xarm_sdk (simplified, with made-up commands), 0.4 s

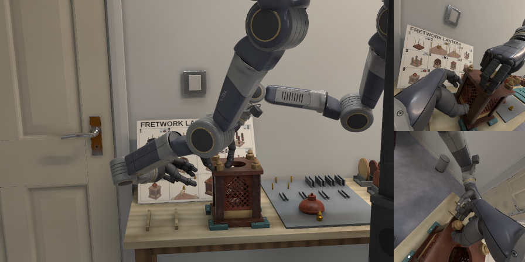R 444 106 185, 1 -1 -100, 36 93 0, 34, tips 15 22 124, 24 71 125, 6 72 125, -10 41 65, -21 39 59. L 502 165 144, -35 -80 -49, -84 51 -22, 51, tips 15 -14 125, 24 -80 126, 6 -80 126, -10 -40 66, -21 -39 59. Base. Camera -661 887 581, 82 -53 -21, -54 -84 -3
right.set_servo_cartesian([443.8, 106.2, 184.9, -179.8, 0.6, 159.2])
right.set_gripper_position(300)
right.move_thumb(15.3, 22.3, 124.0)
right.move_index(24.1, 70.9, 125.4)
right.move_middle(6.2, 71.5, 125.5)
right.move_ring(-9.6, 40.9, 65.5)
right.move_little(-21.3, 39.4, 59.3)
left.set_servo_cartesian([501.8, 165.3, 144.0, -156.1, -57.5, -141.6])
left.set_gripper_position(454)
left.move_thumb(14.7, -13.7, 124.7)
left.move_index(24.2, -79.9, 125.7)
left.move_middle(5.9, -80.0, 125.6)
left.move_ring(-9.8, -40.4, 66.2)
left.move_little(-21.2, -39.1, 59.4)
base.move(0.0, 0.0, 0.0)

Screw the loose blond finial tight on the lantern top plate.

right.set_servo_cartesian([444.7, 105.9, 184.3, -179.8, 0.0, 209.4])
right.set_gripper_position(303)
right.move_thumb(15.4, 21.6, 124.0)
right.move_index(24.0, 71.8, 125.4)
right.move_middle(6.3, 71.6, 125.5)
right.move_ring(-9.6, 40.0, 65.9)
right.move_little(-20.8, 39.4, 58.8)
left.set_servo_cartesian([501.7, 165.4, 143.9, -156.2, -57.6, -141.6])
left.set_gripper_position(455)
left.move_thumb(14.6, -13.9, 124.8)
left.move_index(24.2, -80.1, 125.7)
left.move_middle(5.8, -79.9, 125.6)
left.move_ring(-9.9, -40.4, 66.2)
left.move_little(-21.0, -39.0, 59.4)
